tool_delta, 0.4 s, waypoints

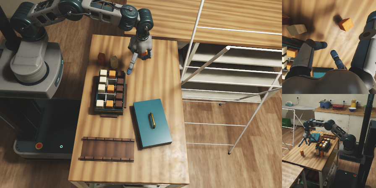R 80 887 729, 2 100 9, 90 2 -43, 21, tips 0 -20 157, 124 0 138, 0 20 157, -124 0 138. Base. Camera 1011, 9 87 49, 100 -10 0

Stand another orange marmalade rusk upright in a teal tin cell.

R598497522497490520501t500500500i500500500m500501500r501500500 B500500500
